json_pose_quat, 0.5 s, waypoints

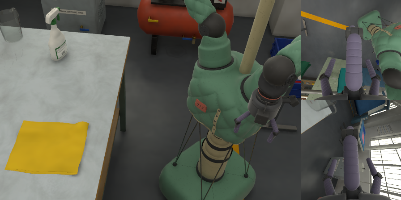R 268 -993 1109, 58 -76 -30, 36 -9 93, 102. L 370 299 1211, 0 0 -100, 0 -100 0, 102. Camera 1048 569 2027, -46 -50 -73, -77 64 4
{"right": {"position": [0.268, -0.993, 1.109], "rotation": [0.578, 0.730, 0.344, 0.122], "gripper": 0.102}, "left": {"position": [0.370, 0.299, 1.211], "rotation": [0.001, -1.000, 0.000, 0.001], "gripper": 0.102}}

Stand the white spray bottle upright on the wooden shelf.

{"right": {"position": [0.326, -0.969, 1.103], "rotation": [0.611, 0.591, 0.487, 0.202]}}
